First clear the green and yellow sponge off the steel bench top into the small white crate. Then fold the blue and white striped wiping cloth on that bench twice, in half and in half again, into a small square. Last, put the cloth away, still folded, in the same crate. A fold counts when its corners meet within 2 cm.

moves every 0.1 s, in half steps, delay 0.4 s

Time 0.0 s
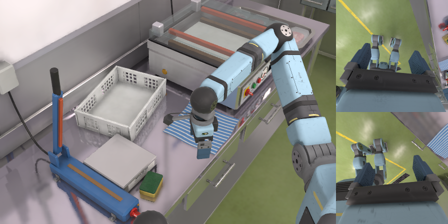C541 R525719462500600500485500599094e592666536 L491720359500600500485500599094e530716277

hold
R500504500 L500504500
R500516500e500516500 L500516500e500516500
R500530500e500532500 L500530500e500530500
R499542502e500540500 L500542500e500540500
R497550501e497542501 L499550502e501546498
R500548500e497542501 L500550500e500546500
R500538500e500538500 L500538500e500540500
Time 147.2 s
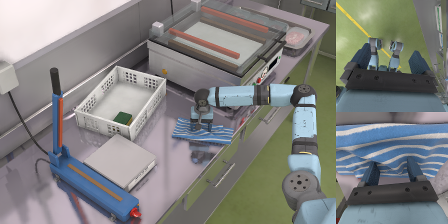C541 R538802566501600500400501504068e634739546 L491761359500600500485500599094e530757277

R506510501499500497504
R506508501
R504508500499500497503
R505510499
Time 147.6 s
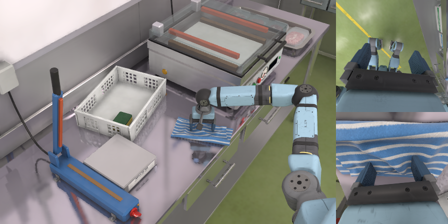C541 R539802566501600500400501504087e635738546 L491760359500600500485500599094e530757277

hold
R502508501
R502508501
hold
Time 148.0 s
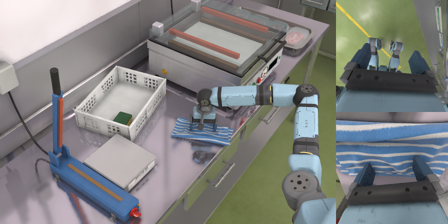C541 R540802566501600500400501504094e636738546 L491760359500600500485500599094e530757277

hold
R502500501
R502494501499500497490
R497490501
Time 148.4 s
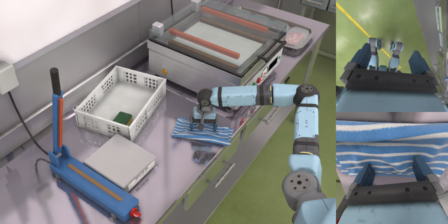C541 R541802566501600500400501504094e636738546 L491760359500600500485500599094e530757277

R496490500500500500490
R496494500500500500487
R496498500
R497506501
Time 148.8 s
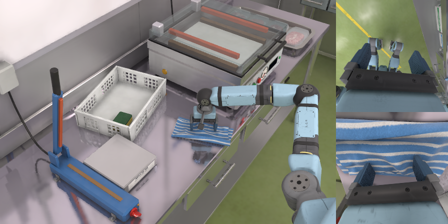C541 R541801566501600500400501504094e636737546 L491761359500600500485500599094e530757277

R500512500
R500512500
R500510500
hold
